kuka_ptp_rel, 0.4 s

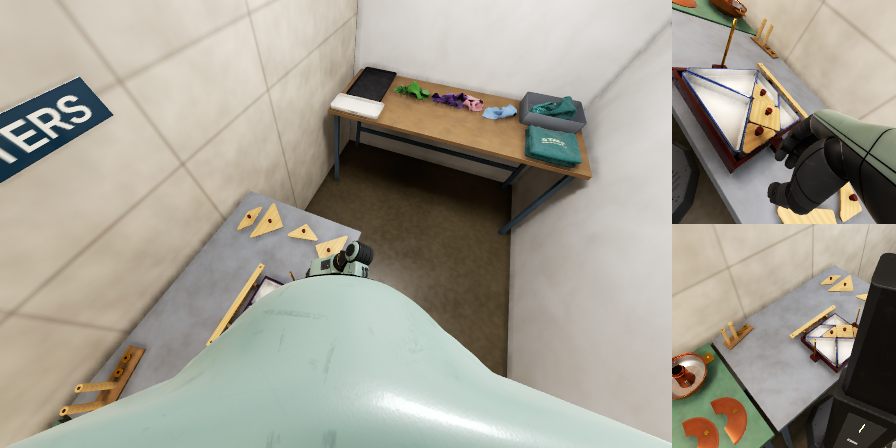R joints 14 -8 108 38 -104 -93, 379 47 937, 0 0 -100, 5 100 0, 32, tips 20 30 148, 31 82 150, 8 81 150, -13 49 80. Torso joints 842. Base. Camera 99 -1 1808, 54 -1 -84, -1 -100 0

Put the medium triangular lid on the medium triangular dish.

PTP_REL {A1 -0.68, A2 5.11, A3 -5.61, A4 -0.68, A5 9.78, A6 12.60}
GRIP(31.8)
